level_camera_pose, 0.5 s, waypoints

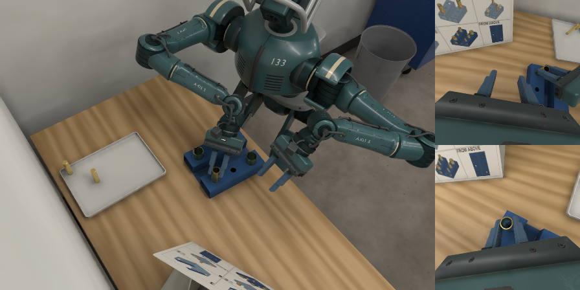R 38 1012 613, -22 74 -64, -95 -2 31, 23. L 177 926 538, -57 74 -36, -53 0 85, 46. Base. Camera 1099, 3 82 58, 100 -4 0
R510753403478574436405498531023 L544731385443574464447500585046 B500500500

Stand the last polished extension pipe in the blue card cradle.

R510756403478574436405498531015
